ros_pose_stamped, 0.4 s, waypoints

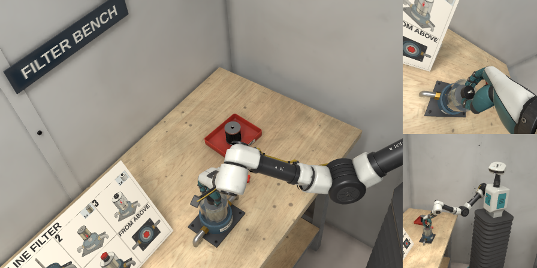R 636 -126 142, 0 0 -100, 63 -78 0, 32, tips 16 22 124, 24 68 125, 7 70 125, -10 43 56, -22 42 51. Base. Camera 454 576 1254, 16 -64 -75, -99 -11 -12
pose: {position: {x: 0.6360, y: -0.1262, z: 0.1415}, orientation: {x: 0.942, y: 0.335, z: -0.001, w: 0.000}}
gripper: {position: 0.0319}
thumb: {thumb_x: 0.0161, thumb_y: 0.0221, thumb_z: 0.1241}
index: {index_x: 0.0245, index_y: 0.0681, index_z: 0.1255}
middle: {middle_x: 0.0066, middle_y: 0.0699, middle_z: 0.1253}
ring: {ring_x: -0.0102, ring_y: 0.0426, ring_z: 0.0562}
little: {little_x: -0.0218, little_y: 0.0419, little_z: 0.0512}
base: {forward: 0.0000, left: 0.0000, turn_left: 0.000}

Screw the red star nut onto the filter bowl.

pose: {position: {x: 0.6366, y: -0.1374, z: 0.1976}, orientation: {x: 0.939, y: 0.343, z: -0.001, w: -0.002}}
gripper: {position: 0.0573}
thumb: {thumb_x: 0.0148, thumb_y: 0.0095, thumb_z: 0.1243}
index: {index_x: 0.0235, index_y: 0.0837, index_z: 0.1256}
middle: {middle_x: 0.0067, middle_y: 0.0844, middle_z: 0.1255}
ring: {ring_x: -0.0101, ring_y: 0.0404, ring_z: 0.0624}
little: {little_x: -0.0210, little_y: 0.0391, little_z: 0.0570}
base: {forward: 0.0002, left: 0.0001, turn_left: 0.001}
